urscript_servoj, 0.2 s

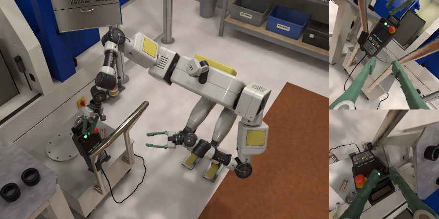R joints 5 145 36 99 -57 14 63, 735 -409 881, 40 -13 -91, 91 -11 41, 30. L joints 67 15 -53 125 -26 -39 67, 517 -153 756, 42 -88 -22, -78 -47 42, 46. Torso joints 160. Camera 1439 598 2269, -57 -39 -73, -57 82 0
servoj([0.0934, 2.5361, 0.6203, 1.7200, -0.9904, 0.2484, 1.1065]) # right
rq_move(194) # right
servoj([1.1613, 0.2612, -0.9229, 2.1775, -0.4519, -0.6862, 1.1768]) # left
rq_move(161) # left
set_torso([0.160])

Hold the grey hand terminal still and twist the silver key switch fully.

servoj([0.0509, 2.5191, 0.6514, 1.7049, -1.0058, 0.2200, 1.0905]) # right
servoj([1.1932, 0.1897, -0.9561, 2.0747, -0.4100, -0.6731, 1.0446]) # left
